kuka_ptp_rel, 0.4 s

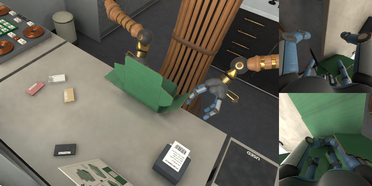R joints 54 55 -111 120 28 -79 -40, 595 -95 22, 41 10 -91, -40 91 -9, 2, tips 0 -12 176, 9 -2 178, -2 10 179, -11 1 178. L joints 74 88 -138 135 10 -42 -34, 510 277 50, 52 -24 -82, 63 75 18, 137, tips 0 78 179, 78 0 179, 0 -78 179, -82 -2 179. Torso joints 463. Base. Camera 1225 289 871, -56 -29 -78, -57 82 10

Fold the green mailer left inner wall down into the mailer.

R: GRIP(0.0)
L: PTP_REL {A1 -7.97, A2 -7.89, A3 4.17, A4 7.40, A5 1.70, A6 -30.45, A7 6.48}
L: GRIP(152.5)
L: SET_thumb({thumb_x 0.0, thumb_y 5.3, thumb_z 0.1})
L: SET_index({index_x 6.7, index_y 0.0, index_z 0.1})
L: SET_middle({middle_x 0.0, middle_y -5.4, middle_z 0.1})
L: SET_ring({ring_x -6.9, ring_y 1.1, ring_z 0.4})
SET_base({forward 0.1, left -0.3, turn_left -0.03})
